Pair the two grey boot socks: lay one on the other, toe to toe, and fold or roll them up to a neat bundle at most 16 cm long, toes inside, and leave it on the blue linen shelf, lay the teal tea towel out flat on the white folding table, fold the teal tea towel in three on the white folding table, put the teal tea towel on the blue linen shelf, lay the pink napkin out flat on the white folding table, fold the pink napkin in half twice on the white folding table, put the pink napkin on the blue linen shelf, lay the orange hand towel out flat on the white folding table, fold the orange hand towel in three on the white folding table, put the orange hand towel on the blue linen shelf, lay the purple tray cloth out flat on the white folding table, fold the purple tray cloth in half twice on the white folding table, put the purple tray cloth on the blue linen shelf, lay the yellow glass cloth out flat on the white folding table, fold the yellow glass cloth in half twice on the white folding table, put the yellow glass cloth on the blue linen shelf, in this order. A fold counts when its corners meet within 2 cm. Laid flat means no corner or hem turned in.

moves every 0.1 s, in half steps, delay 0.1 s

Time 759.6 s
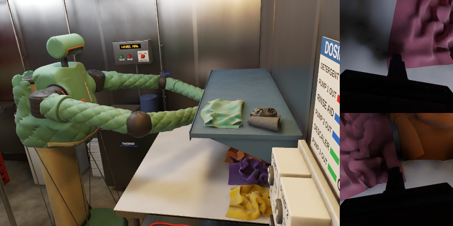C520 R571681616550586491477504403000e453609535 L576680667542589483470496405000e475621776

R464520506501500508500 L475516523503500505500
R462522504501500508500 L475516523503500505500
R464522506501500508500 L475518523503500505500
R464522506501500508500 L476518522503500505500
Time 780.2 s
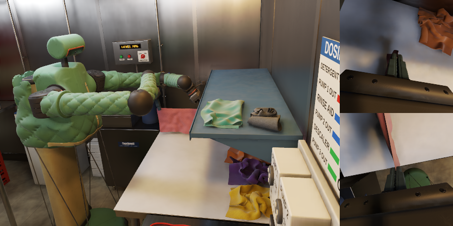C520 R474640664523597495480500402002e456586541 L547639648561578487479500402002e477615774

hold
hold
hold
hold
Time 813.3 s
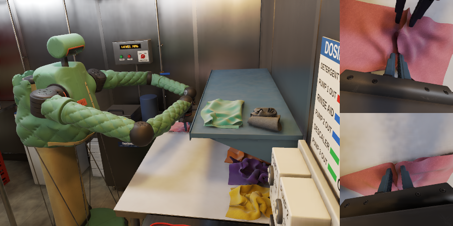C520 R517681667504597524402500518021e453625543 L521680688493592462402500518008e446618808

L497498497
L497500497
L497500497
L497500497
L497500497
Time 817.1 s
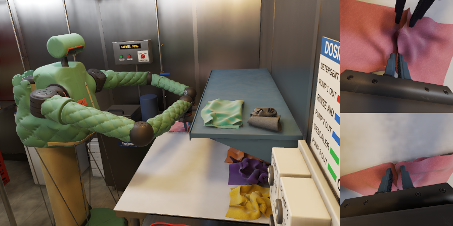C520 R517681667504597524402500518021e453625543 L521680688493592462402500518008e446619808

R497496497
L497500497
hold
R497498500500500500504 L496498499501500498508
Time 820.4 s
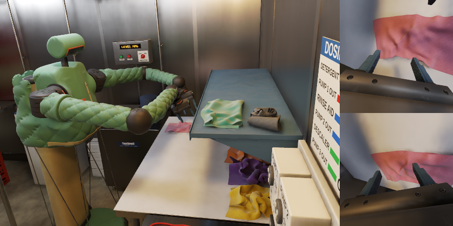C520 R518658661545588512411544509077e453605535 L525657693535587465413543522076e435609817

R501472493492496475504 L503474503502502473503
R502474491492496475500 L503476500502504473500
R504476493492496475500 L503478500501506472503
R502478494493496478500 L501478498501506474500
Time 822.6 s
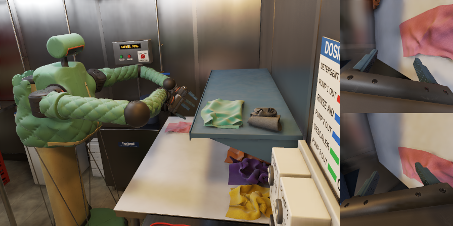C520 R520646659578562507438579494089e453596532 L528646694569562462446579530089e425604823

B486500500
B472500500
B460500499
B449501498
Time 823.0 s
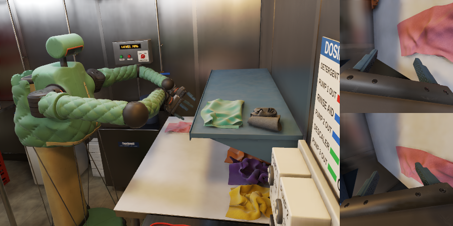C520 R516647660578562508438578494089e447596534 L523647696568562462446578530089e419604825

B441502497
B439501498
R506502500 L504504498 B441500501
B448500501
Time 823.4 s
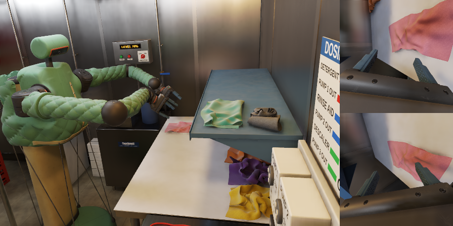C520 R491646667579562507439579494089e424596540 L499645702569561461446579530089e397604832

B457499501
B469499501
B484499501
hold
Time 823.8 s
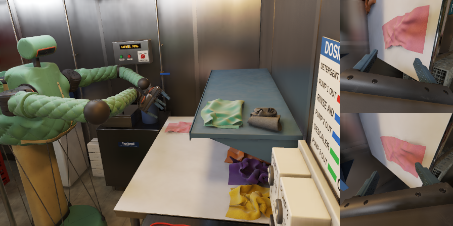C520 R474646673578562507439579494089e406596546 L481646708569562461446579530089e380605836

hold
hold
hold
hold
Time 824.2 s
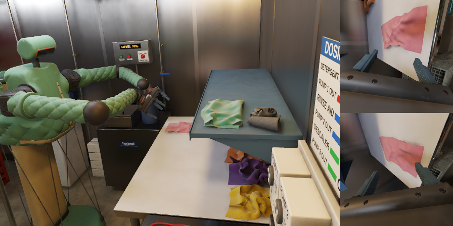C520 R474647672578562507438578494089e405596546 L481647708568562461446578530089e378605837

hold
hold
hold
L498500499
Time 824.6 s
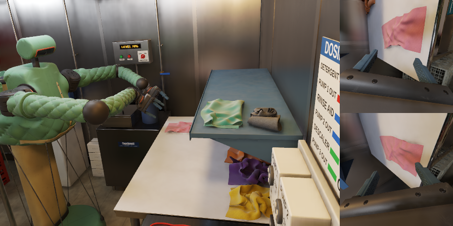C520 R473646673578562507439579494089e405596546 L480646708569562461446579530089e378604837

R496506499e502516507 L496506499e505516497
R494520500e502532507 L496520499e505532497
R496538499e502544507 L496536499e507542495
R498542499e502546507 L498542499e508540497
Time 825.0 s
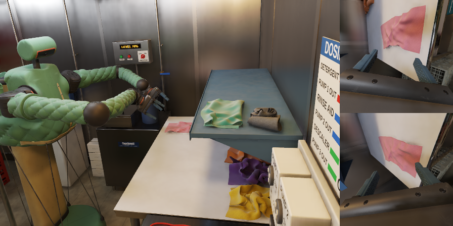C520 R473649673578562507438579494089e405599546 L480649708569562461446579530089e378607837

R498544499e502550507 L498544499e508546497
R498542499e503552505 L498542499e507552495
R497540497e503548505 L496538499e505552497
R496538499e503548505 L496536499e505550497
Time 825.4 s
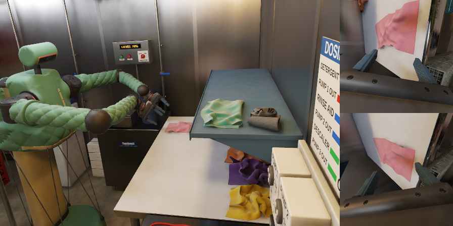C520 R473659673578562507438579494089e405608546 L480659708569562461446579530089e378616837

R496528499e503544505 L497530497e505548497
R497514500e503530505 L498516499e507534495
R498502499
hold
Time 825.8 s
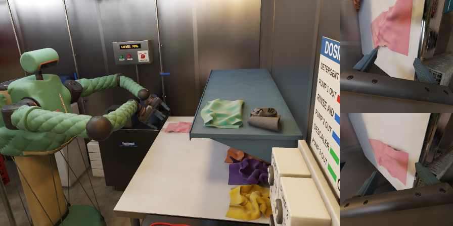C520 R473666673578562507438579494089e405616546 L480666708569562461446579530089e378624837

hold
hold
R497498497 L497498497500500500503
R494500495 L497500497
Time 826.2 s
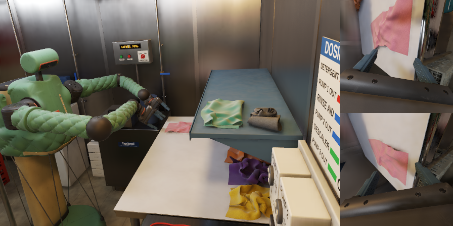C520 R473666673578562507439579494089e405616546 L480666708569562461446579530089e378624837

R489502488 L495504496502500501505
R486506480500498500500 L494510495
R482510472 L492516494502500504506
R477514465500498500500 L492520491503500505500
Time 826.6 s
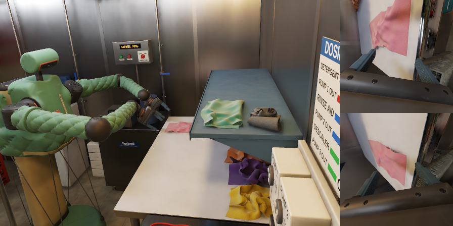C520 R471667671578562508438579494089e404616544 L480668708568562462445578530097e379625837

R470514464500496500500 L492524488503498505505
R470516464 L492528488505498507500
R470516464501498498500 L492528491505500507500
R472518468 L493526489505500507500
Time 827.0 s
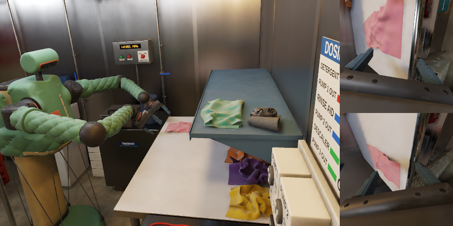C520 R466671663578562509439579492089e399619536 L479673706565566464442575532108e381628835

R472520474e487510478 L495526485505500510500
R473524479 L495526475505500512500
R473526485 L496526468507500514500
R474526488 L498526462510500513500
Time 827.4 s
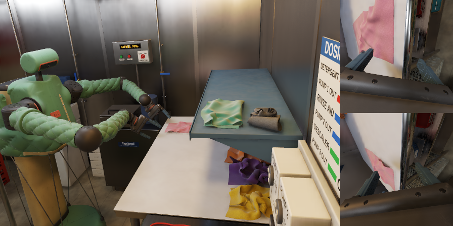C520 R460676657578561510439579492089e396621530 L478680702560572466437569534108e386632832

R474524491 L499526465508500512500
R479518497 L501524474
R486508501 L502520486
R490502502 L499516492500500500500
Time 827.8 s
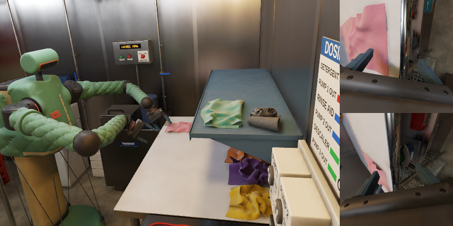C520 R456681656578561510439579492089e394625528 L478686696554578470431562538108e394638825

R492500501 L500514494
hold
L498500499
hold
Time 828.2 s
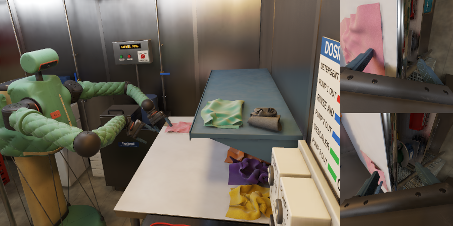C520 R455682656578561510439579492089e394626528 L479690694554579470431562538108e395640824

hold
hold
hold
R497496500
L497496500
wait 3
L498498499
hold
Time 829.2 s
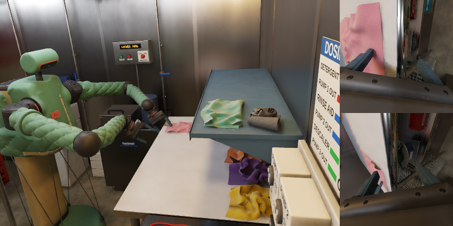C520 R455682656578561510439579492089e394626528 L479689695554579470431562538108e395640824

L497500497
L496500499
L497500500
hold
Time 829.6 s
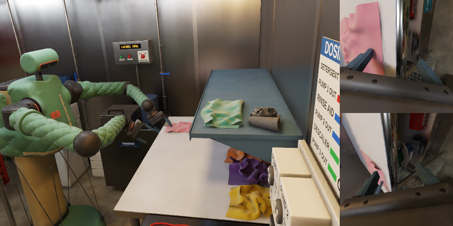C520 R455682656578561510439579492089e394626528 L479690695554578470431562538108e395640824

L497500500
L496500499
L493500499
L489500501
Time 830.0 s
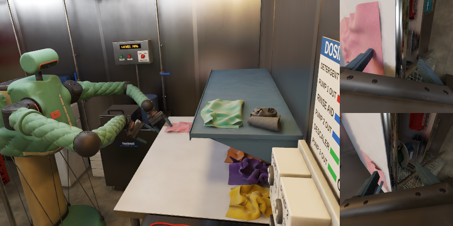C520 R455682656578561510439579492089e394626528 L479690695555578470432562538109e394640825

L485500503
L482498503
L480500502
L477500502
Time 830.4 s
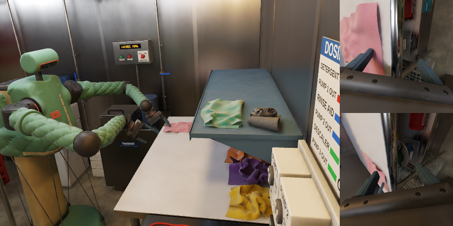C520 R455682656578561510439579492089e394626528 L476690695555578470432563537108e393639826

L476500503
L476500503
L475500505
L475500505
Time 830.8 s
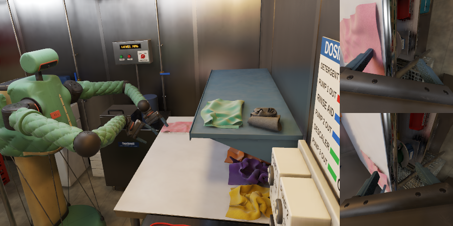C520 R455682656578561510439579492089e394626528 L472690696555578470432563537109e391638827

L476500503
L476500503
L478500505
L479500503
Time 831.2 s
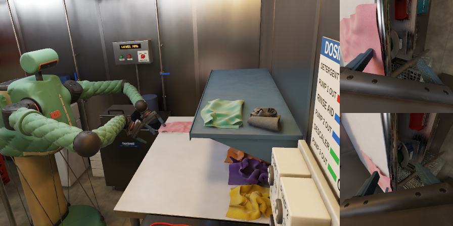C520 R455682656578561510439579492089e394626528 L467690697555578470432563537109e388637829

L480500502
L483500501
L487500500
L490500499
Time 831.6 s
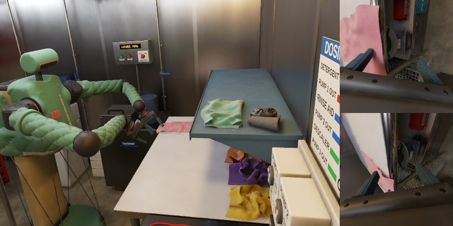C520 R455682656578561510439579492089e394626528 L464690698555578470432563537108e387636831

hold
hold
L496500499
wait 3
R494500498 L497498500
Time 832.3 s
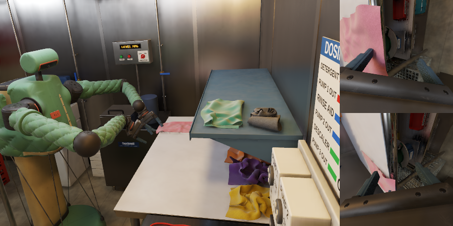C520 R455682656578561510439579492089e394626528 L463690698555578470432563538108e386635831

R493504496 L500494503500500500500
R490506494498502499500 L503490505500500497500
R485508493500504497503 L508486506498500496497
R482510493 L508484509497500495500
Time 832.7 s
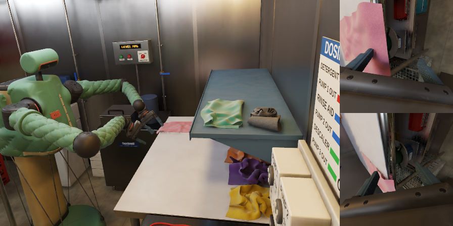C520 R453683655579561509439579493089e394627528 L464689699556577469432564537108e385635832

R483512496500504497494 L509486511497500495493
R487512500500506497500 L511490509497498492500
R489514504500504497500 L515492510495498490495
R490514502500504497500 L518494513493498489500
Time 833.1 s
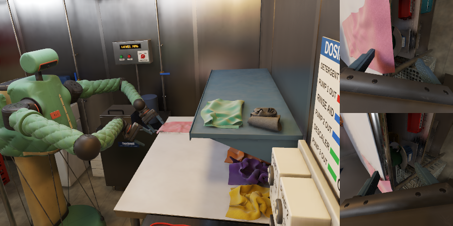C520 R450687655580560506441580495086e394630529 L467687702560573468435568535096e383633833

R490514502501506496497 L522494514493498486494
R492516503501506496507 L522496514493496486500
R493518505500506497497e510516519 L521496513495496488495
R495520506500506497500e513506522 L518496507495498488500
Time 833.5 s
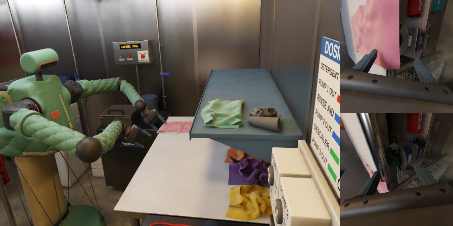C520 R449691656582558503443582497083e395634531 L472687705567566466441575530085e380632835

R499522507501506496494e516498527 L513496503495500490495
R505524515500508494500e529480546 L510492501497500492500
R510528525500510494497e539470562 L510490498498498493495
R514526533500510494500e540474571 L510488498497500495500
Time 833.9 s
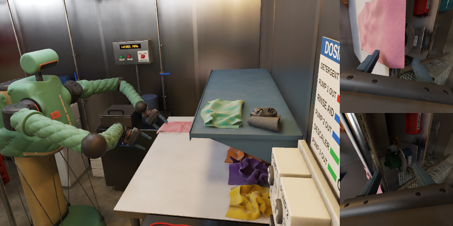C520 R450696659584555499445584500074e399633537 L475686706571560464446580527075e379632836

R511530533498508496500e534486571 L507488498497500497490
R511524530500508497500e526496562 L500484500
R509518523500506497497e519504548 L493480499501500498487
R507516519500506497507e516508543 L490478499
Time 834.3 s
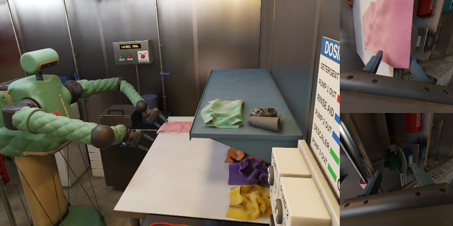C520 R453703666585552493448585504071e406629551 L477684706572558463448581526055e379632836

R507512516500506497500 L489478501500500500488
R505506515 L490478502
R502506510500502497500e506506521 L490484502500500500488
R500500506 L490492502
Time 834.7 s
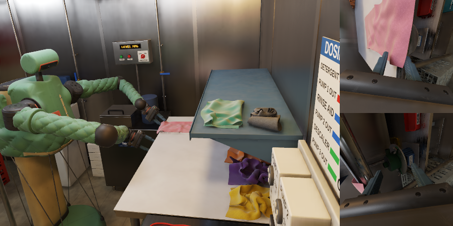C520 R455706669586551490450586505071e408630558 L475680706573558464448581526030e378630837

L490498502500500500490
L490504502500500500490
L492504503500500500489
L492504503
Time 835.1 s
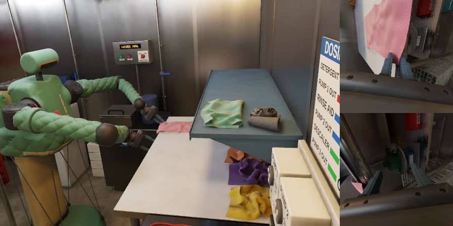C520 R455706670586550490450587505071e409630560 L473681707572558464448581526008e377629837

L492504503500500500495
L493502502
L493502502
hold
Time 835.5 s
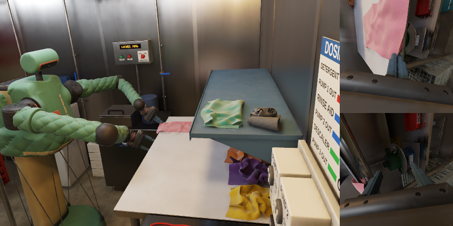C520 R455706670586550490450587505071e409630560 L472682708572558463448581526002e376628838

hold
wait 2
R498484499500498503505
R501468496500496506507
R504452493502492510500
